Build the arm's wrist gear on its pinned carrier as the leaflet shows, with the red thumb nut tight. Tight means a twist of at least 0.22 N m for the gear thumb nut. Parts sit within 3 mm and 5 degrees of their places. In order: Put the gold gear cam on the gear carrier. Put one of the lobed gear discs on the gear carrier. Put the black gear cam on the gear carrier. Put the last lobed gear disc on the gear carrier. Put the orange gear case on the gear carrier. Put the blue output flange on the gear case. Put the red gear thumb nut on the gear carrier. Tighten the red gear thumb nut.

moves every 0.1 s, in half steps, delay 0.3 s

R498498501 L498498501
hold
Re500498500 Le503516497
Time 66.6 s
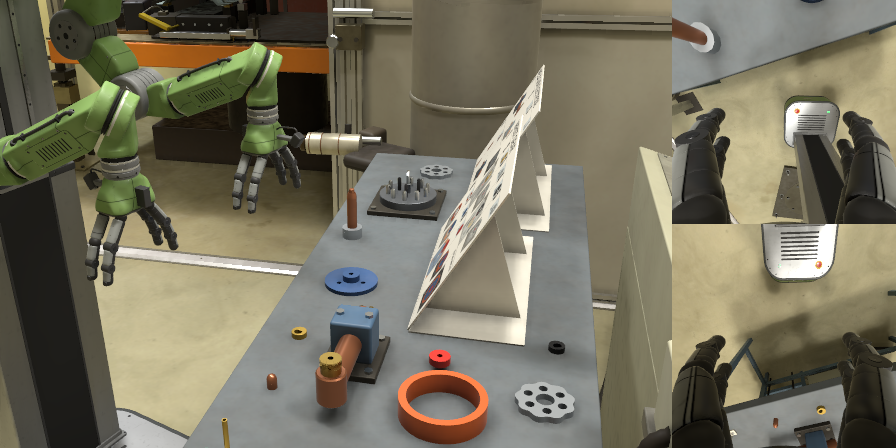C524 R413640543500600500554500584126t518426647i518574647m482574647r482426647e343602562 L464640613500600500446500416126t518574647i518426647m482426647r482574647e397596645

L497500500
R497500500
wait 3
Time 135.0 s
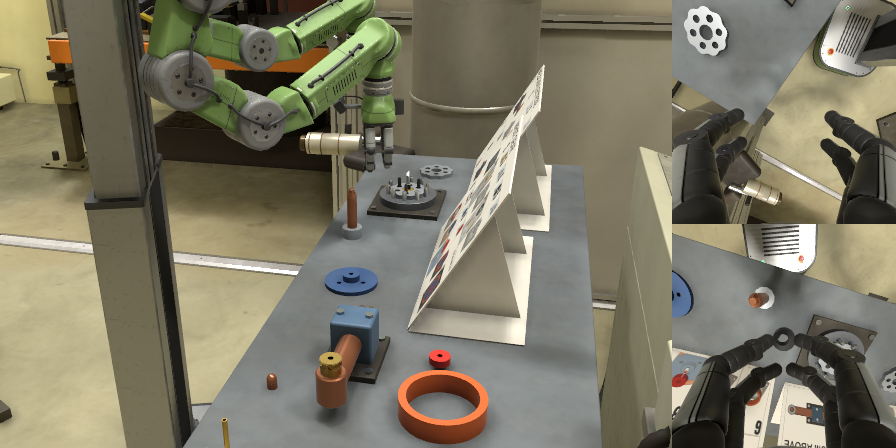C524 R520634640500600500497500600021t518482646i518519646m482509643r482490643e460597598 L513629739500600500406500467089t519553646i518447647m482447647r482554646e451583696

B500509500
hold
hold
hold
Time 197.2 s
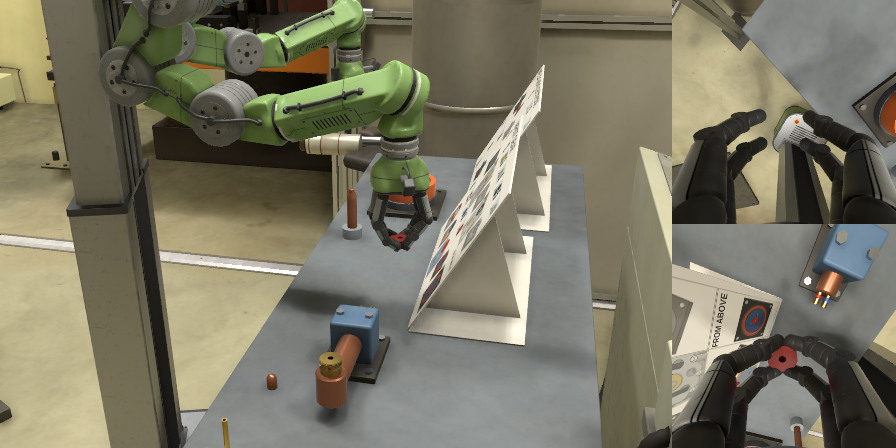C524 R526636552500600499404500472000t519494643i518508644m482505643r482491644e453585572 L507636727500600499550500413040t518528647i518472646m482472646r482527646e444583684

R510498643503414500500
R507500643503414500500
R507500643503414500500
R510498643503414500500
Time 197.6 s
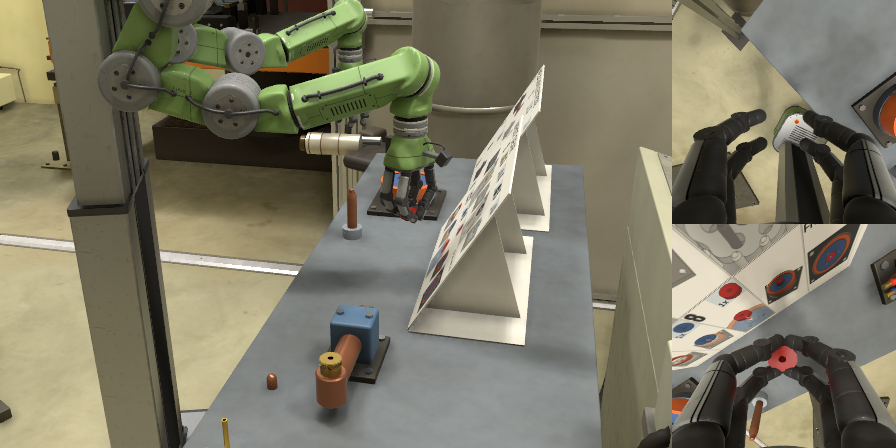C524 R532636581499600499439499421000t519494643i518508644m482505643r482491644e456584577 L508637727500600500550500413040t518528647i518472646m482472646r482527646e444583684

R510498643504414499500
R508498644504412499500
R508498641504412499500
R511496639503414500500
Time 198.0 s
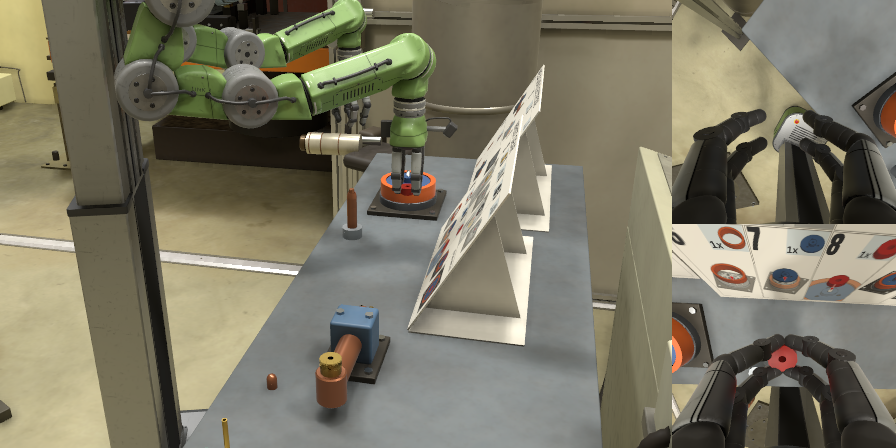C524 R534636611499600499497499400000t519494643i518508644m482505643r482491644e464581587 L507637727500600500550500413040t518528647i518472646m482472646r482527646e444583684

R513496635502418499500
R511498629503422497500
R510510612504430499500
R507524593504442499500
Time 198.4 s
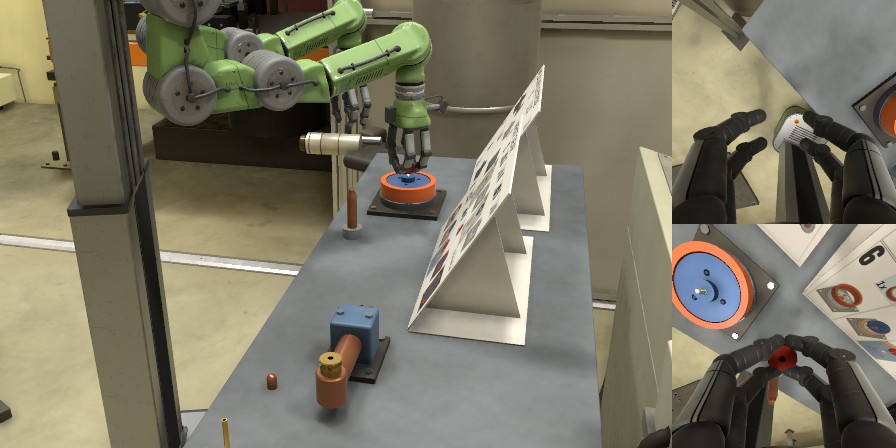C524 R537636641499600498556499417000t519494643i518508644m482505643r482492644e474576601 L507637727500600500550500413040t518528647i518472646m482472646r482527646e444583684

R502536568504456499500
R500540547503470497500
R500530526503482497500
R499516511
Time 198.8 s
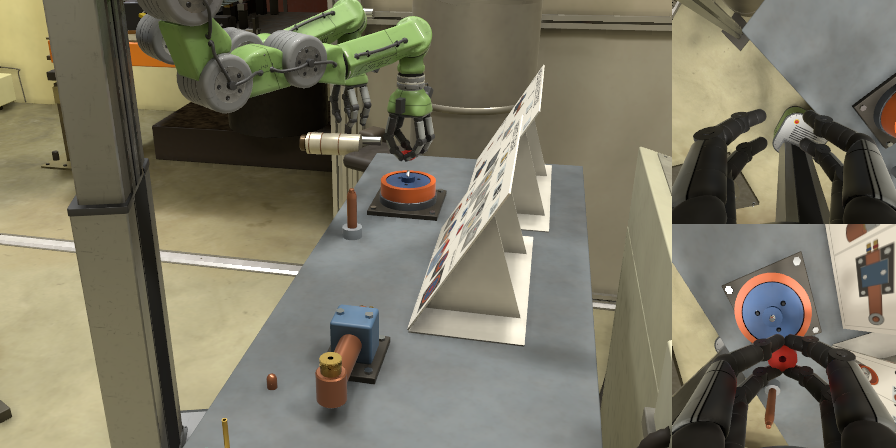C524 R539639663499600498588500452000t519494643i518508644m482505643r482492644e481572615 L508637728500600499550500413040t518528647i518472646m482472646r482527646e444583684

hold
hold
hold
hold
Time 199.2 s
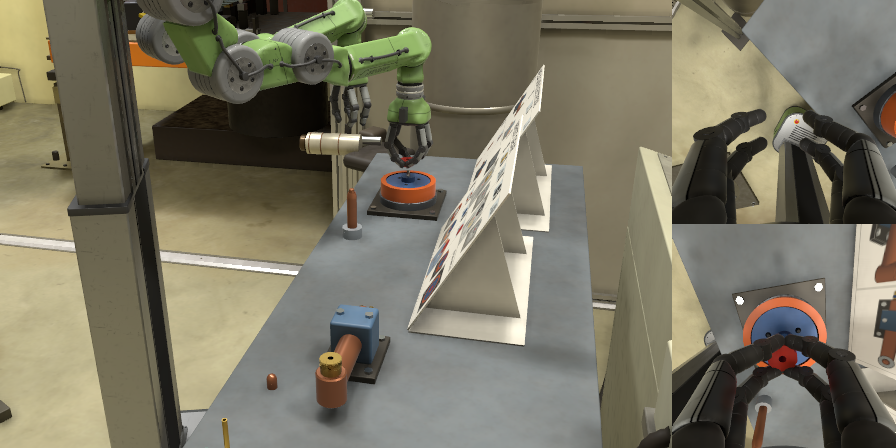C524 R539645668499600499592500462000t519494643i518508644m482505643r482492644e482573617 L508637727500600499550499413040t518528647i518472646m482472646r482527646e444583684

hold
R498500494
hold
hold
hold
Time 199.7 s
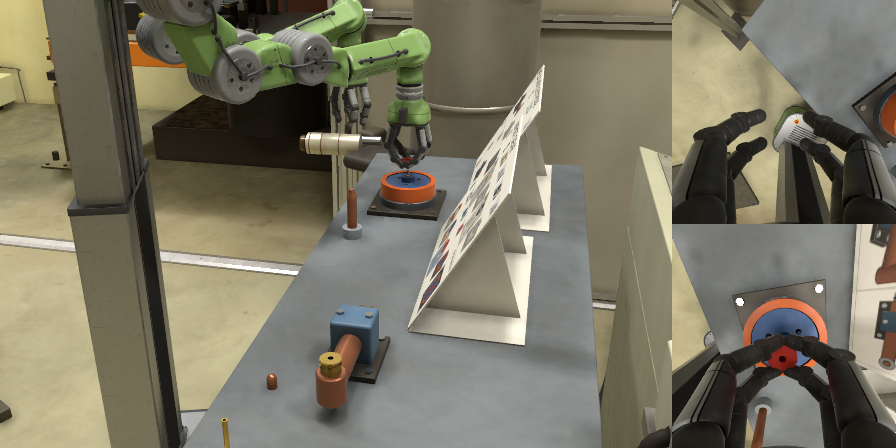C524 R539645668500600500592500462000t519494643i518508644m482505643r482492644e482573617 L508637728500600499550499413040t518528647i518472646m482472646r482527646e444583684

hold
hold
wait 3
R500498497
R502500496
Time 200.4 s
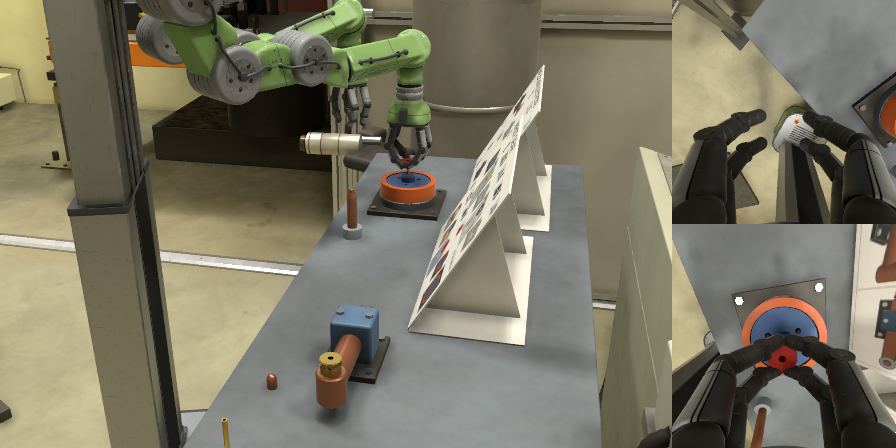C524 R539645668500600500592500462000t519494643i518508644m482505643r482492644e482573617 L508637728500600499550499413040t518528647i518472646m482472646r482527646e444583684

R499502496
R497506497
R497508497
R497510497
R499510498
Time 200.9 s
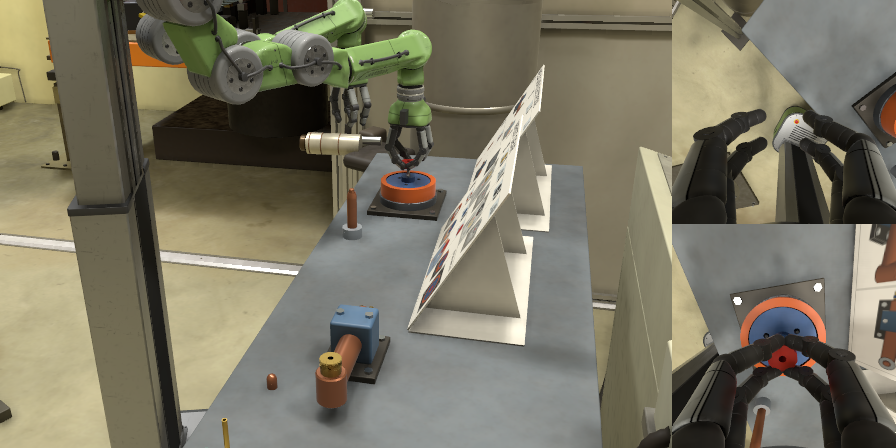C524 R540646668500600500592500462000t519494643i518508644m482505643r482492644e482574617 L508637727500600499550499413040t518528647i518472646m482472646r482527646e444583684

R499508498
R497508497
R496508498
hold
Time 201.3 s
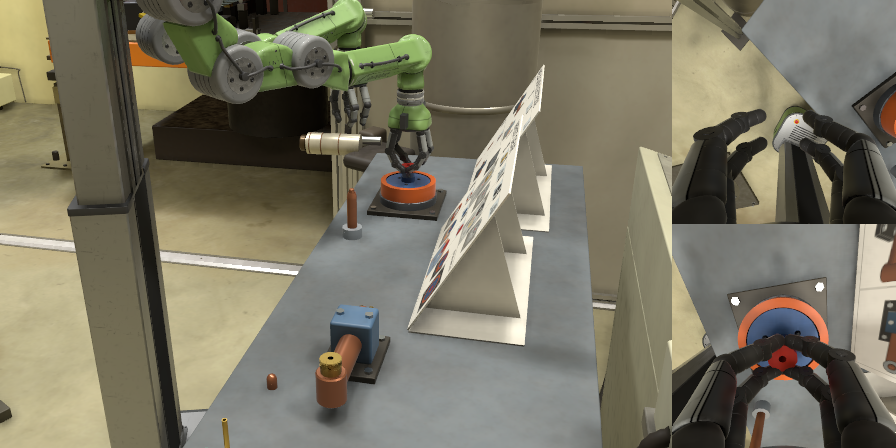C524 R540649668500600500592500462000t519494643i518508644m482505643r482492644e483575617 L507637727500600499550499413040t518528647i518472646m482472646r482527646e444583684

R497500500
hold
hold
R497500500502520499500t499502499r500509496
R499500498502548499500
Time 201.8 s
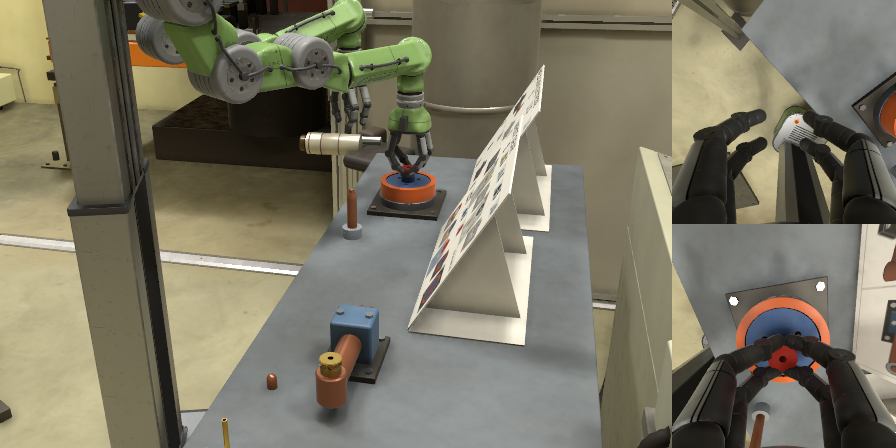C524 R540649668500600500592500462000t519494643i518508644m482505643r482492644e483575617 L507637727500600499550499413040t518528647i518472646m482472646r482527646e444583684

R499500498500578500500
R497500500500602500500
R497500500500614500500t500503499r500510496
R498500501500616500500t500505498i500489495m500491496r500512495
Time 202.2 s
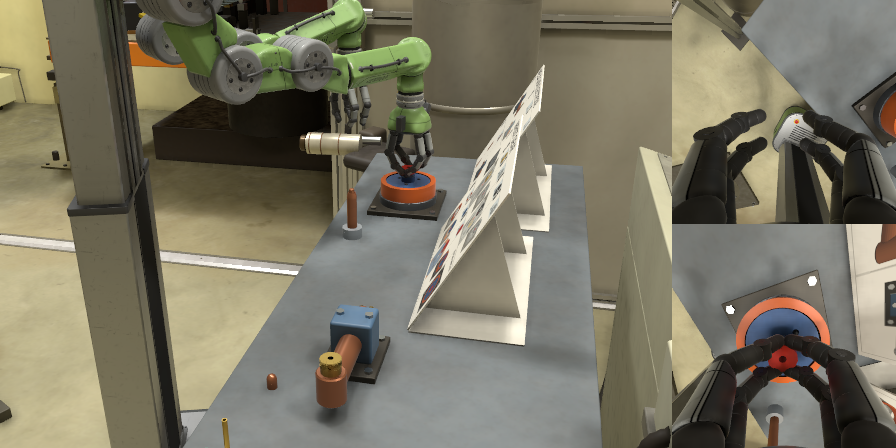C524 R540649668500600500576500435000t519494643i518508644m482505643r482492644e483576617 L507637727500600499550499413040t518528647i518472646m482472646r482527646e444583684

R500500500500618500500
R500500500500616497500t499504499i500489496r500511496
R500500500500616497500t499503499i500490496m500493497r500509496
R500500500500616500500t499502500i500492497m500494498r500508497
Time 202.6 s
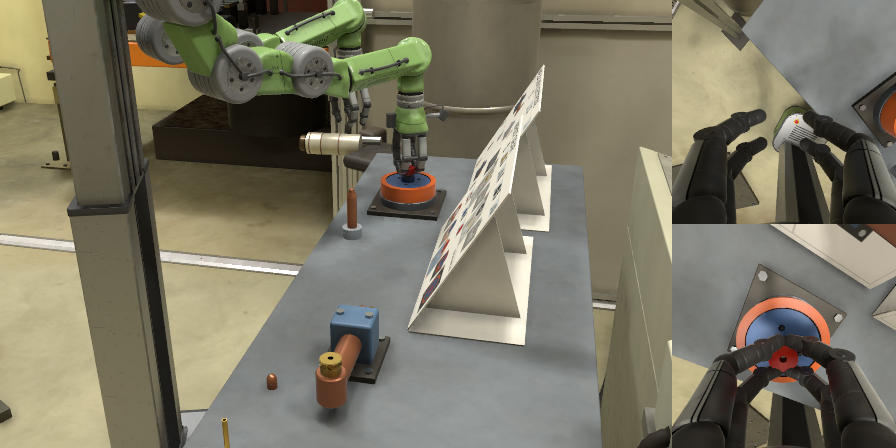C524 R539650668499600500502500400000t519495643i518508644m482506643r482493644e482580617 L507636727500600499550499413040t518528647i518472646m482472646r482527646e444583684

R500502500500618500500t499500500i500494498m500497499r500505498
R502502499500618500500t499498501i500496500m500499500r500503500
R502502499500616500500t499497501i500497500m500500501r500501500
R502502499500616500500t500496502i500498500m500501501r500500501
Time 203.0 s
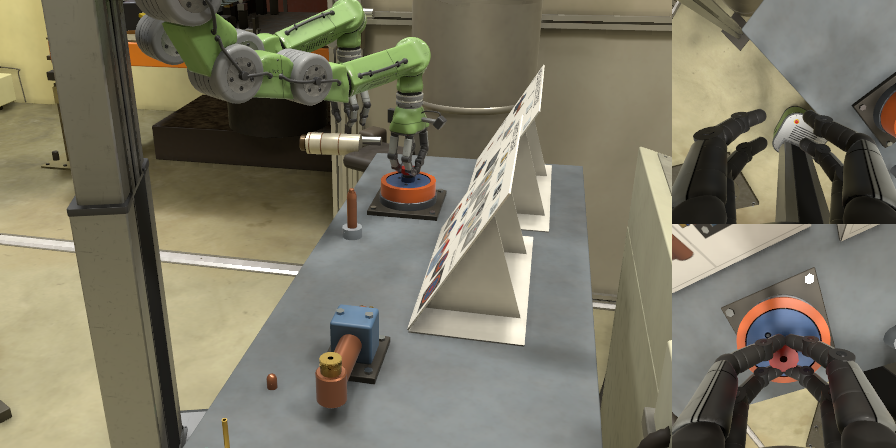C524 R539649668500600500426500432000t519495644i518509644m482506644r482493644e482583616 L507636727500600499550499413040t518528647i518472646m482472646r482527646e444583684

R502502499500616500500i500499500m500501501r500499501
R502502499500616500500t500496502m500502501r500498501
R502502499500618500500i500499500
R502504499499618498500i500500501r500498501
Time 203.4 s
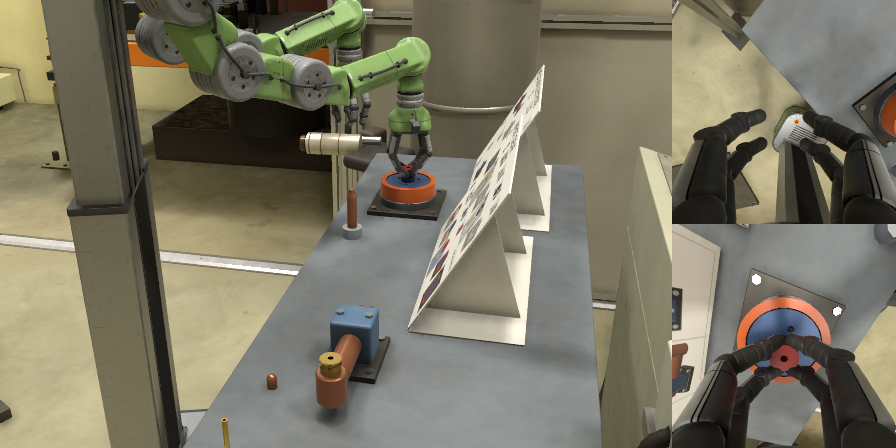C524 R539649668500600500400500510001t519492645i518510645m482508645r482492645e482586616 L507636727500600499550499413040t518528647i518472646m482472646r482527646e444583684

R500502500499616498500m500502501
R500502500500616500500
R502502499500616500500r500499500
R500502497500616500500i500501500
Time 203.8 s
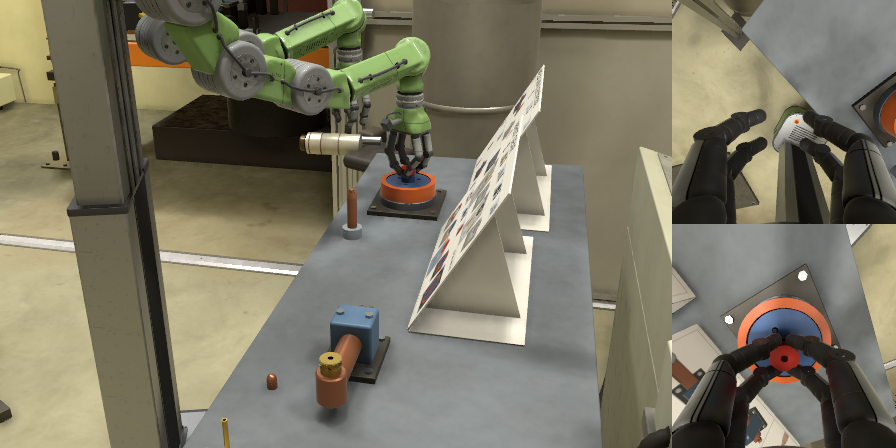C524 R539649668500600500442500581004t519490646i518510646m482509645r482491646e482588617 L507636727500600499550499413040t518528647i518472646m482472646r482527646e444583684

R500502497500618500500
R500502497500618500500
R500500497499616498500t499500500
R499500496499616498500
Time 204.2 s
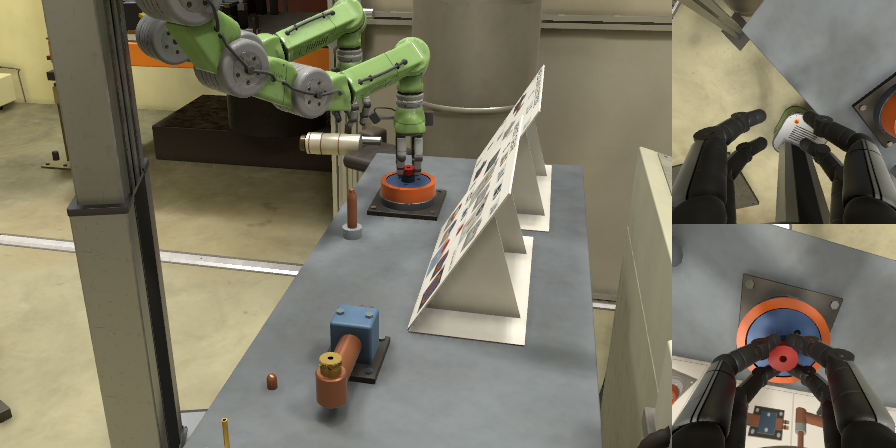C524 R539650668499600500522500597004t519489646i518510646m482509646r482490646e482589617 L507637728500600499550499413040t518528647i518472646m482472646r482527646e444583684

R499502496502616499500
R500500497502608499500m500501500
R499500498500568500500
R499500498500526500500
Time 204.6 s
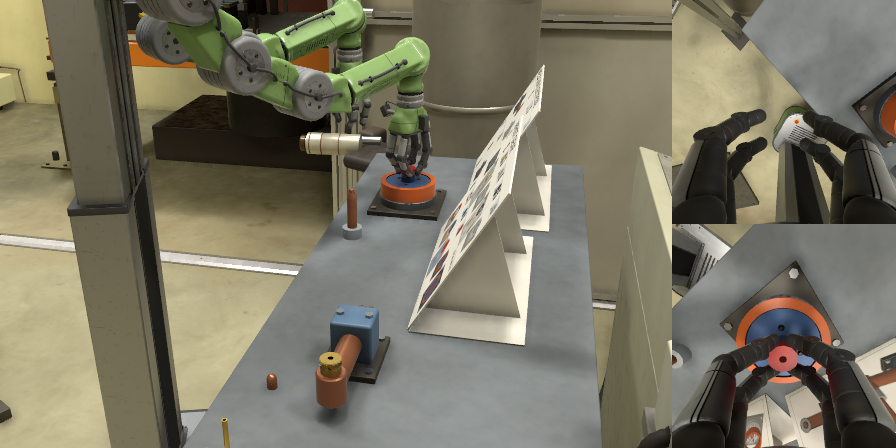C524 R540650668500600500588500547005t519489646i518510646m482510646r482490646e482591616 L507637728500600499550499413040t518528647i518472646m482472646r482527646e444583684

hold
hold
R497500497500496500500
R497500497500492500500t500498500i500503501m500503501r500497501
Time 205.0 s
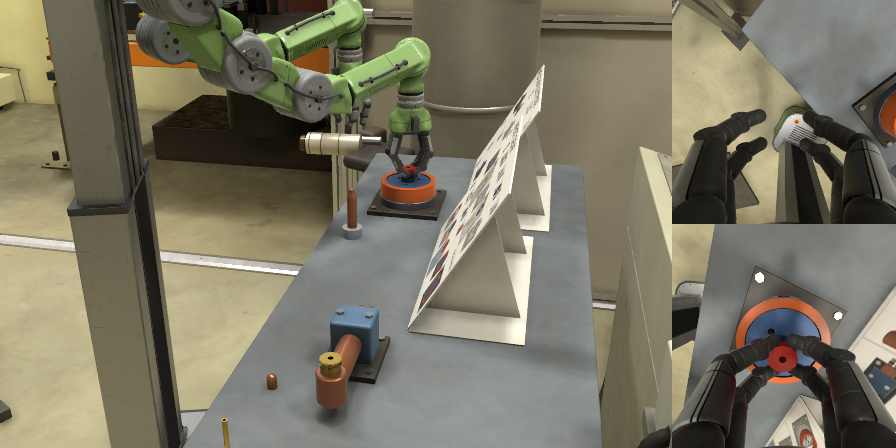C524 R540650668500600500598500518005t518489646i518510646m482510646r482489646e482591617 L508637727500600499550499413040t518528647i518472646m482472646r482527646e444583684

R499498498500476500500t500494500i500507501m500507501r500493501e500490500
R497496497500452500500t500491501i500509501m500509501r500491501
R497494497500422500500t500492500i500508500m500508500r500492500
R496496495500400500500t500495500
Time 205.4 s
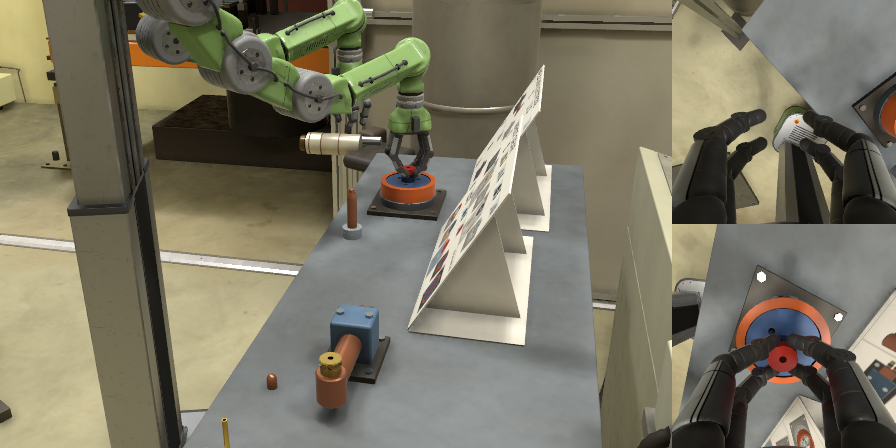C524 R540650668500600500596500526010t519487646i518513646m482513647r482487646e482590617 L507637728500600499550499413040t518528647i518472646m482472646r482527646e444583684

R497494497502390499500t500498500i500502500m500502500r500498500
R497496497500388500500
R499498498500386500500t500501500
R499498498500386500500
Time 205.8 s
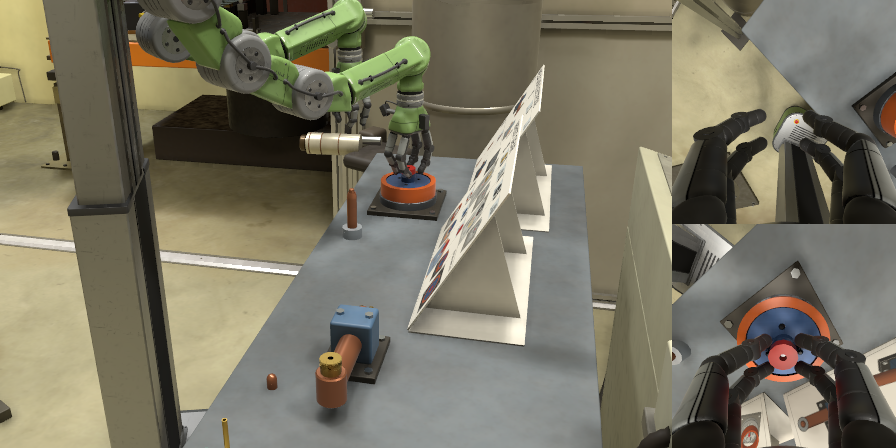C524 R540649668500600500559500581026t519479647i518520646m482521647r482479647e482590616 L508637727500600499550499413040t518528647i518472646m482472646r482527646e444583684

R499498498500388500500
R499498498500388500500
R497500497500388500500
R497500497500386500500
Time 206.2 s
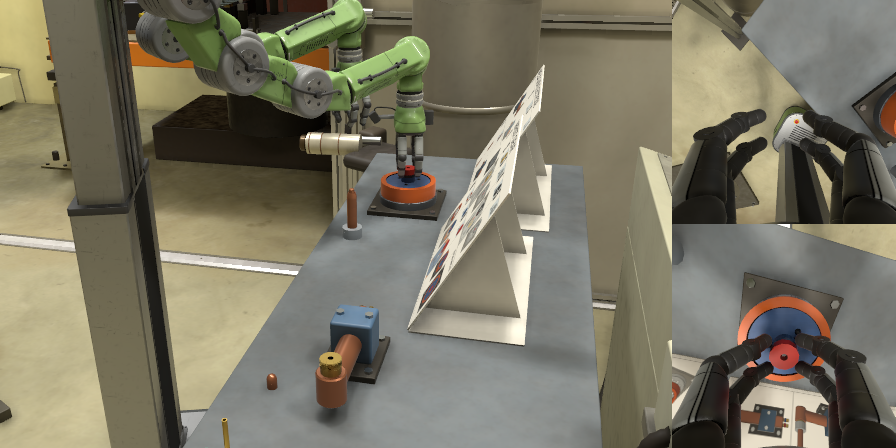C524 R540649668500600500480500598025t519480647i518521647m482521647r482479647e482588616 L508637728500600499550499413040t518528647i518472646m482472646r482527646e444583684

R497498497500386500500
R496496498500388500500
R496498498500388500500
R499498498500386500500
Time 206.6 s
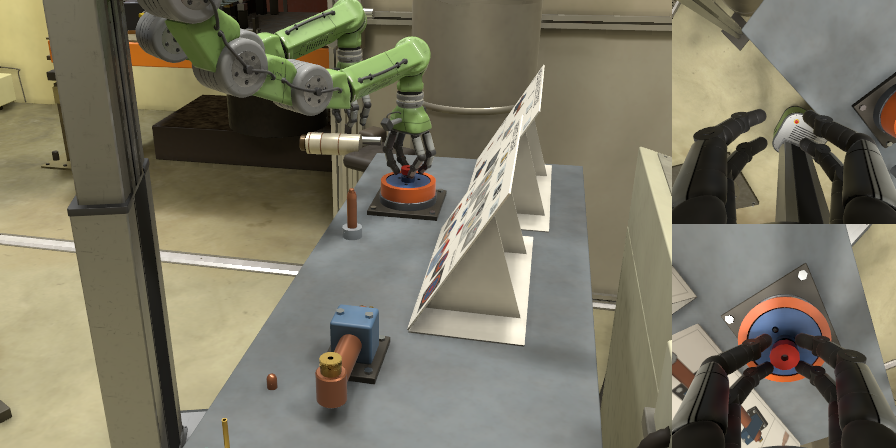C524 R540649668500600500414500551025t519480647i518521647m482521647r482479647e482587616 L507637727500600499550499413040t518528647i518472646m482472646r482527646e444583684

R499498498500386500500
R499498498500388500500
R497500497500388500500
R497498497500386500500
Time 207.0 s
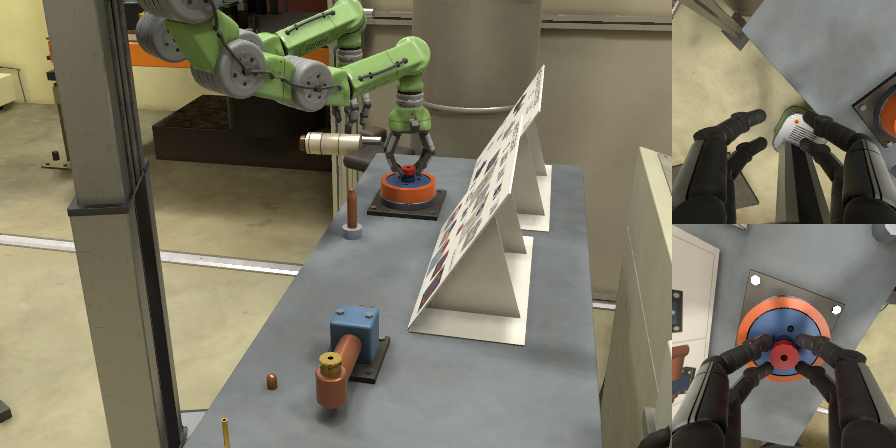C524 R540649668500600500404500471025t519480647i518521647m482521647r482479647e482585616 L507637728500600499550499413040t518528647i518472646m482472646r482527646e444583684

R497498497500386500500
R499498498503386500500
R497498497501388502500
R497498497500388500500
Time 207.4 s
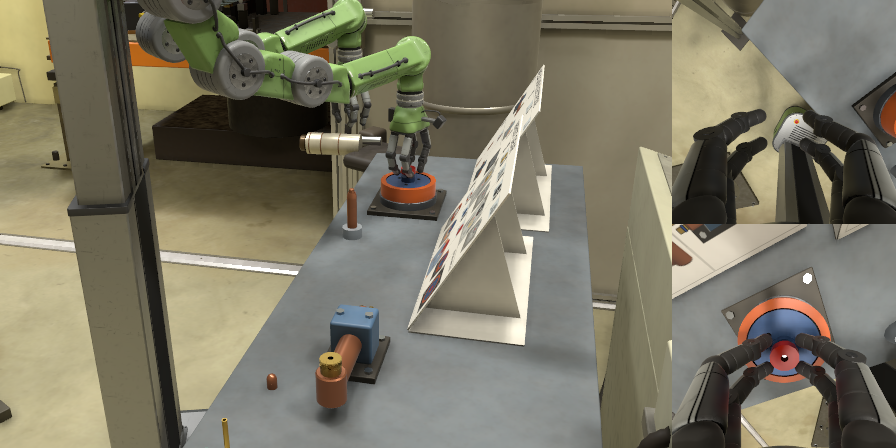C524 R540649668500600499457499410025t519480647i518521647m482521647r482479647e482583617 L508637727500600499550499413040t518528647i518472646m482472646r482527646e444583684

R499498498502388499500
R497498497502386499500
R497498497500386500500
R497498497500386500500
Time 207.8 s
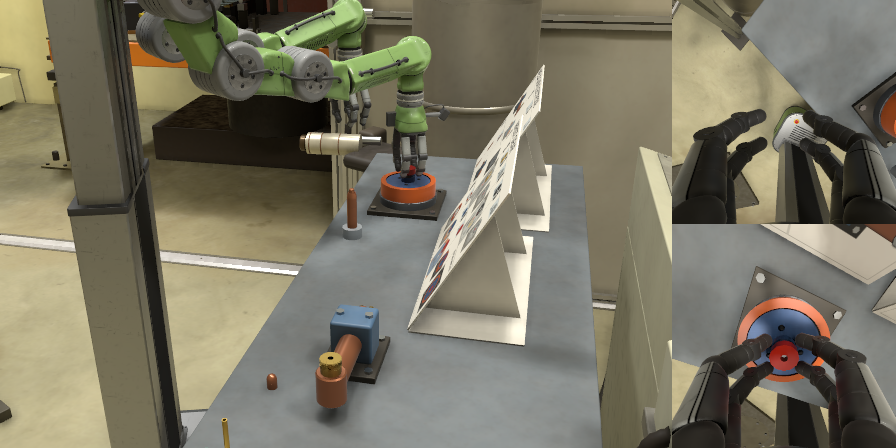C524 R540649668500600500538500407025t519480647i518521647m482521647r482479647e482581616 L508637727500600499550499413040t518528647i518472646m482472646r482527646e444583684

R499498498500388500500
R497498497500396500500
R499498498500432500500
hold
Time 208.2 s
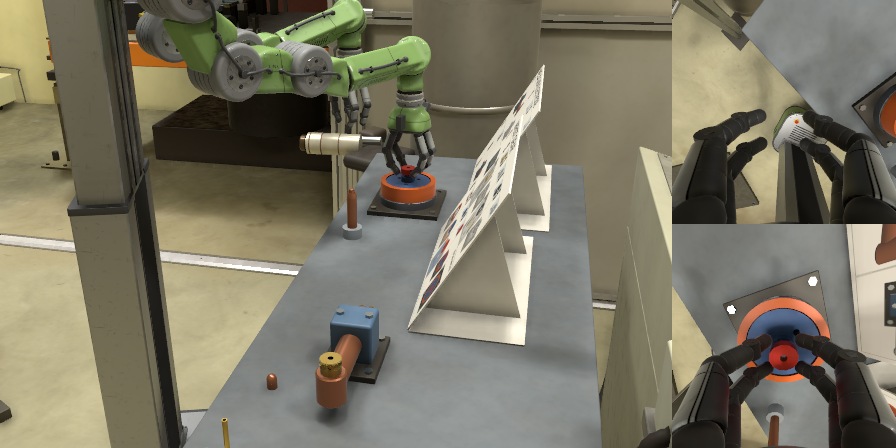C524 R540649668500600500594500466025t519480647i518521647m482521647r482479647e482578617 L507637727500600499550499413040t518528647i518472646m482472646r482527646e444583684

hold
hold
Rt500505500i500495500m500494500r500505500
R497498497500508500500
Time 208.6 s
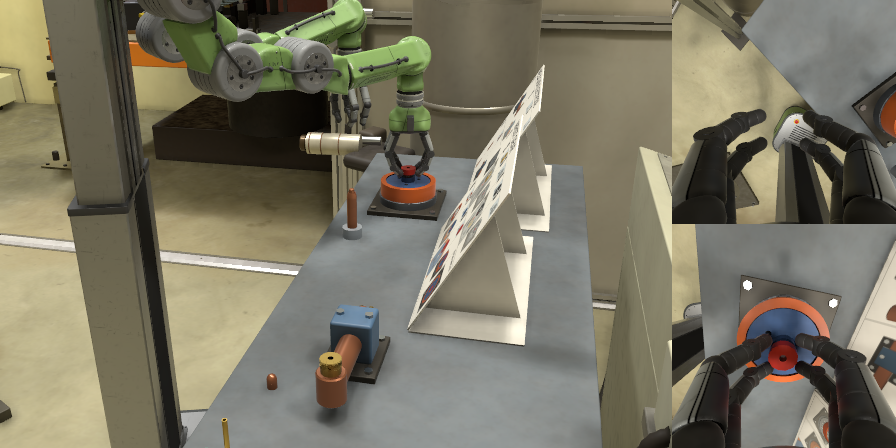C524 R540649668500600499600500495025t519480647i518521647m482521647r482479647e482577617 L508637728500600499550499413040t518528647i518472646m482472646r482527646e444583684

R497498497500526500500t500505500i500495500m500494500r500505500
R497498497500548500500t500505500i500495500m500495500r500506500
R499498498502576499500t500504499i500495498m500494498r500506498
R499498498502600499500t500509496i500488495m500487495r500512495
R497498497500612500500t500513494i500483492m500481491r500517492
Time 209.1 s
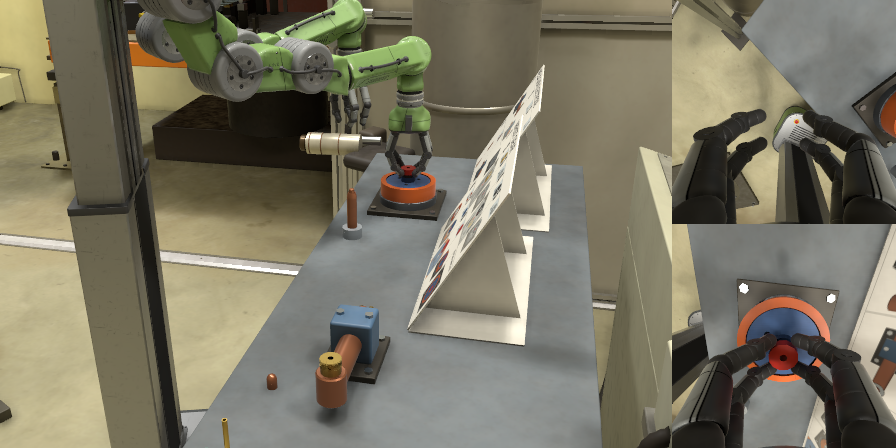C524 R540649668500600499597500477013t519486647i518515647m482514647r482485647e482578617 L507637727500600499550499413040t518528647i518472646m482472646r482527646e444583684

R499498498500612500500i500484493m500481491r500517492
R499496498500612500500
R499496498500614500500t499511495
R499496498499614498500
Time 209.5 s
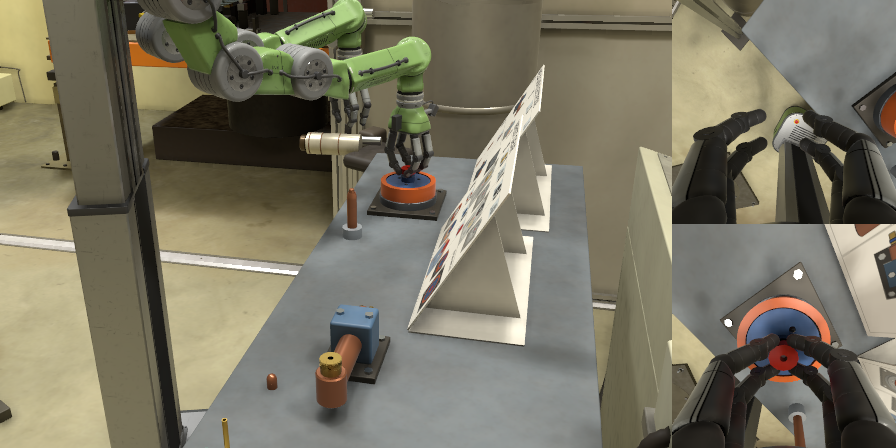C524 R540649668499600500553500415006t519489646i518510645m482511646r482488646e482581616 L508637727500600499550499413040t518528647i518472646m482472646r482527646e444583684

R499496498499612498500
R499496498502612499500
R499496498502614499500
R499496498500614500500
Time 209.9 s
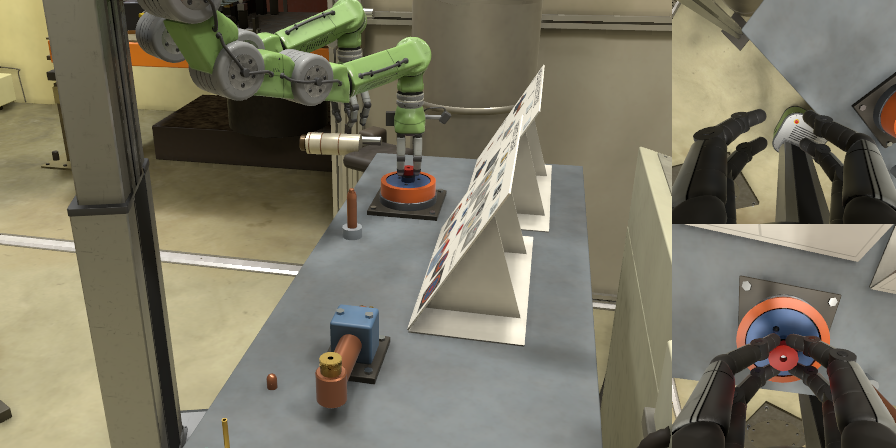C524 R539649668499600499473499404005t519489646i518510645m482511646r482488645e482583616 L507637727500600499550499413040t518528647i518472646m482472646r482527646e444583684

R500496500500614500500
R500496500500614500500
R499496498499612498500
R499496498499612498500
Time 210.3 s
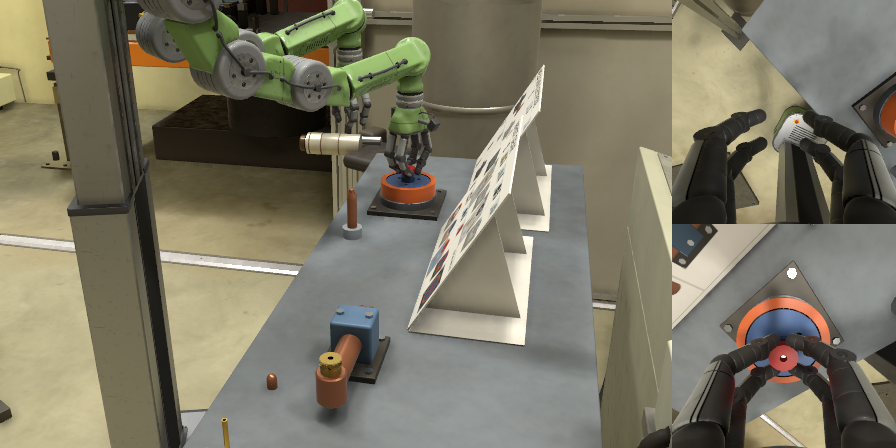C524 R539649668500600500411500455005t519489645i518510645m482512646r482489645e482586616 L507637727500600499550499413040t518528647i518472646m482472646r482527646e444583684

R500496500500612500500
R500496497500614500500
R500496497500614500500
R500496497500614500500
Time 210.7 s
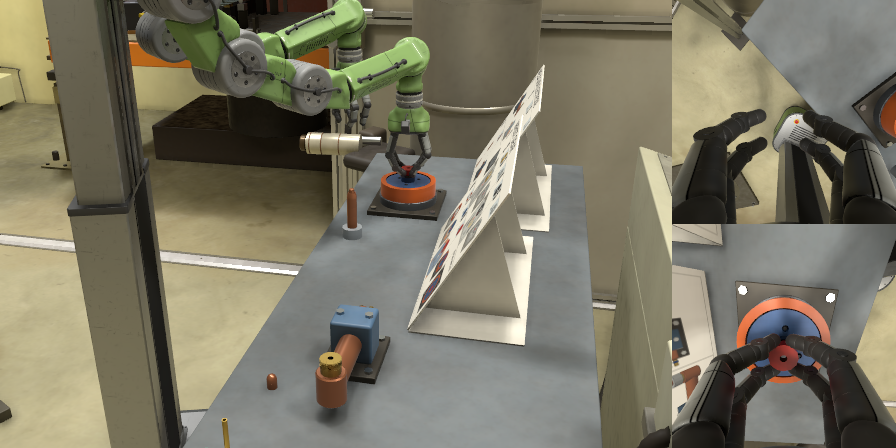C524 R539650668500600500407500536005t519489646i518510645m482511646r482489645e482588616 L507637728500600499550499413040t518528647i518472646m482472646r482527646e444583684

R500496497500612500500
R500496497499614498500
R500496497499614498500
R500496497500612500500
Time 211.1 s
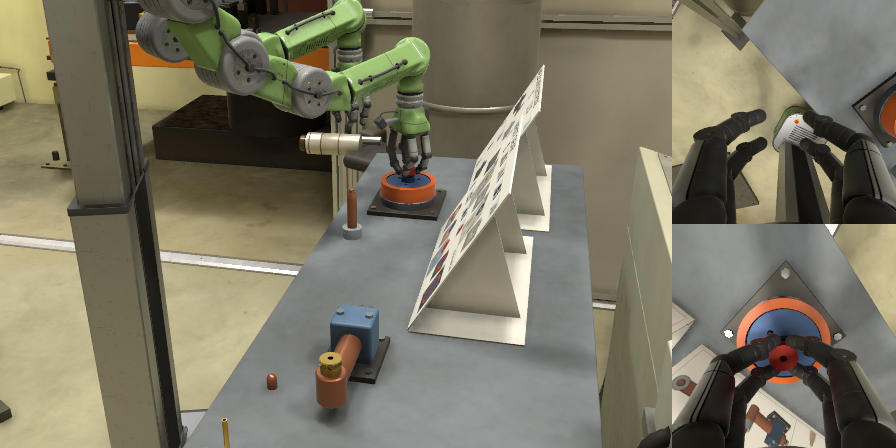C524 R539650668499600500463500593005t519489645i518510645m482511646r482489645e482589616 L507637728500600499550499413040t518528647i518472646m482472646r482527646e444583684

R499496496502614499500
R499496496500614500500
R499496496500614500500
R497496497500612500500
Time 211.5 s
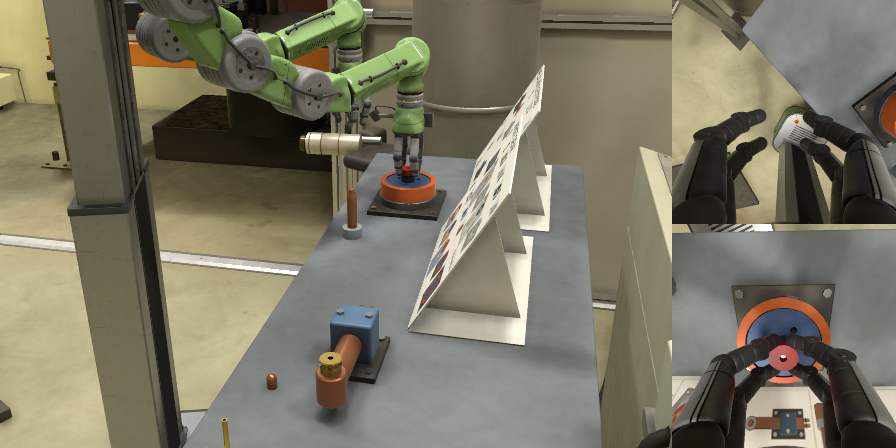C524 R539650668500600500545500590005t519489645i518510645m482511646r482489645e482590616 L507637728500600499550499413040t518528647i518472646m482472646r482527646e444583684

R497496497500606500500
R497496497500568500500
hold
Rt499509496i500488495m500485493r500514494
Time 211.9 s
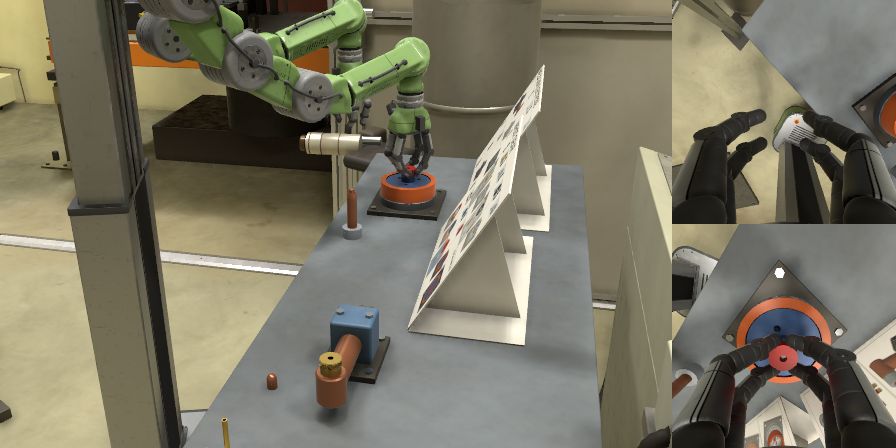C524 R540650668499600500596501529005t519489645i518510645m482511646r482488645e482591616 L508637728500600499550499413040t518528647i518472646m482472646r482527646e444583684

Rt499507497i500491496m500488495r500511495
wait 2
Rt499507497
R496494495
hold
Ri500489496m500487494r500512495
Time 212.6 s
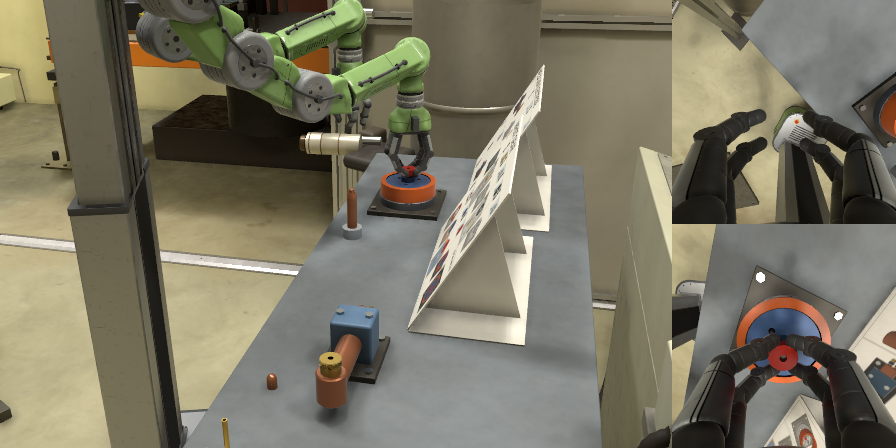C524 R540650668500600500598501519005t519489646i518510645m482512646r482488645e482591616 L508637728500600499550499413040t518528647i518472646m482472646r482527646e444583684

Rt499509496i500487495m500485493r500514494
Rt499510495i500486493m500483492r500516493
Rt499505498i500493497m500491497r500508497
R497494497500498500500t500499500i500501500m500500501r500499500
R497494497500484500500m500501500r500499500
R497496497500464500500t500498500i500501500m500501500r500498500
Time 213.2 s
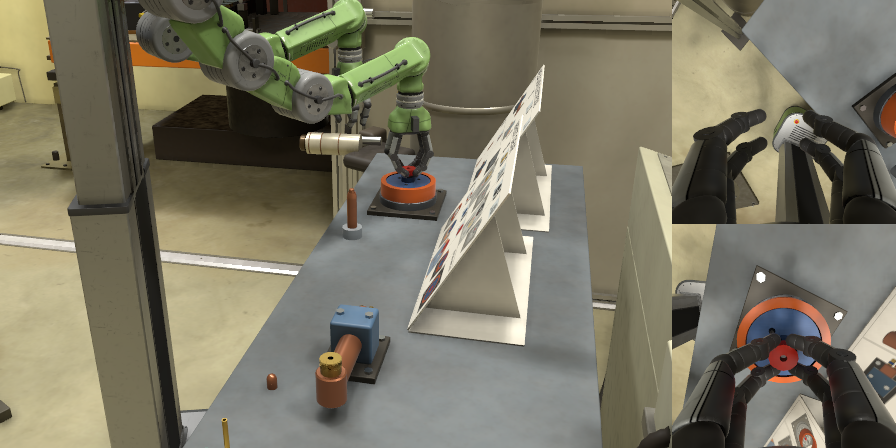C524 R540650668500600500598500519005t519489645i518510645m482512646r482488646e482591616 L508637728500600499550499413040t518528647i518472646m482472646r482527646e444583684

R497496497500438500500t500498499i500501499m500502499
R497498497500412500500t500497500i500502499m500503499r500498499
R497498497500394500500t499494501i500505500m500506500r500495500
R497500497500388500500i500506500r500494500
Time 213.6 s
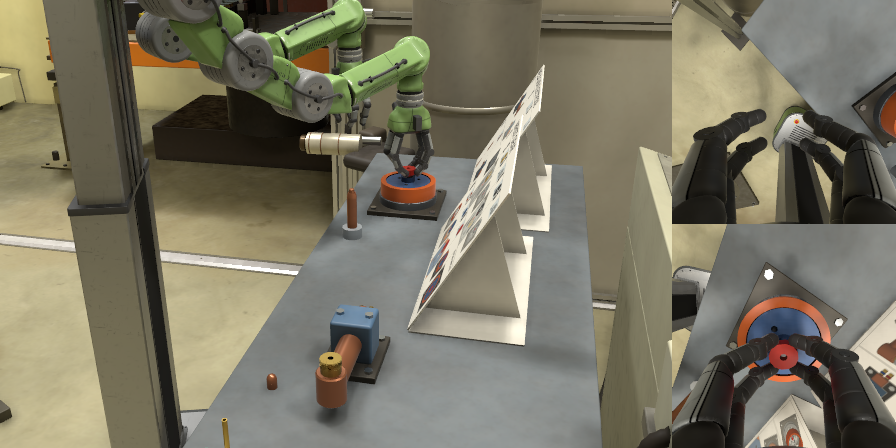C524 R540649668500600499590500543012t520487646i518514646m482514647r482485646e482591616 L507637727500600499550499413040t518528647i518472646m482472646r482527646e444583684

R497498497500386500500t499496501i500505501m500504501r500496501
R497498497501386502500i500502500m500502500
R497498500501386502500i500500501
R496500498500388500500
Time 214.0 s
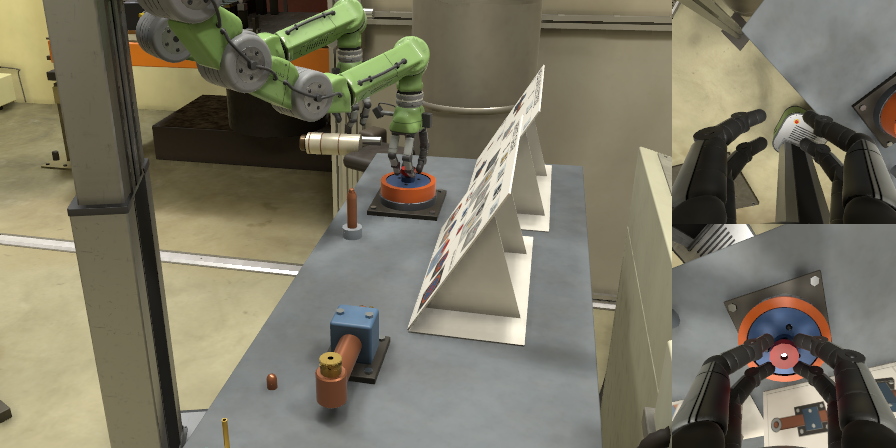C524 R539649668500600499532500595023t519481647i518520646m482519647r482480646e482590616 L508637727500600499550499413040t518528647i518472646m482472646r482527646e444583684

R497498497500388500500
R497498497500386500500
R499498498500386500500
R499498498500388500500
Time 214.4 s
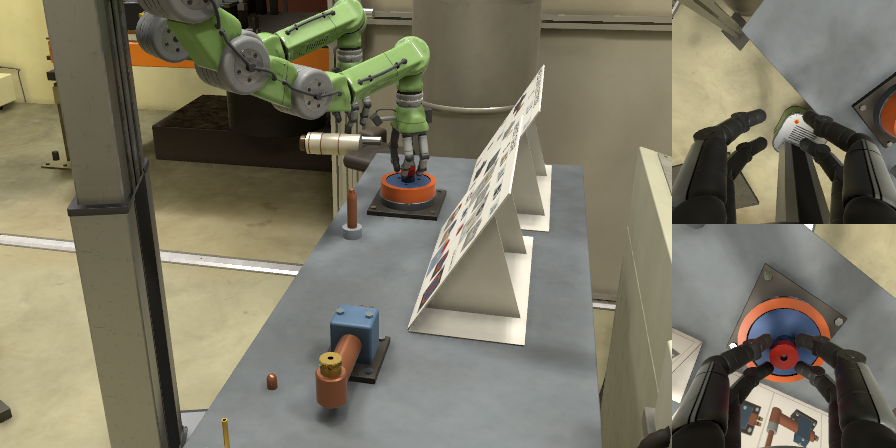C524 R539649668500600500451500587024t518480647i518520647m482520646r482479647e482589616 L508637727500600499550499413040t518528647i518472646m482472646r482527646e444583684

R497498497500388500500
R497498497502386499500
R497498497502386499500
R499498498500386500500
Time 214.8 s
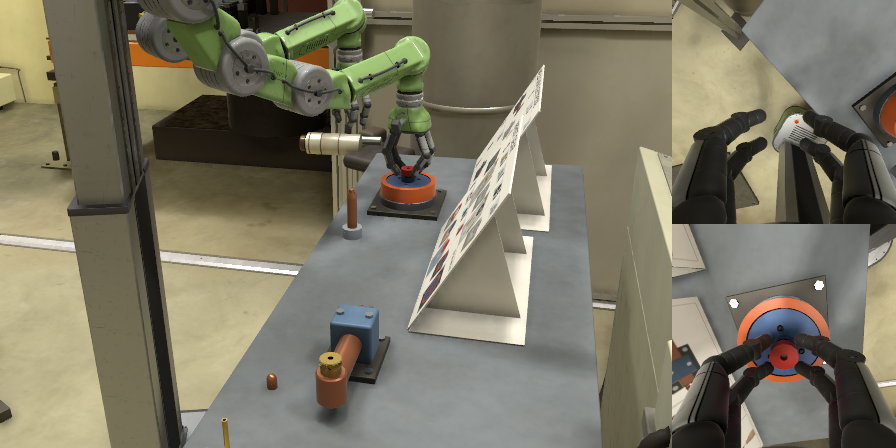C524 R539649668500600500403500523024t518480647i518520647m482520646r482479647e482588616 L508637728500600499550499413040t518528647i518472646m482472646r482527646e444583684

R497498497500386500500
R499498498500388500500
R497500497500388500500
R499496498500388500500
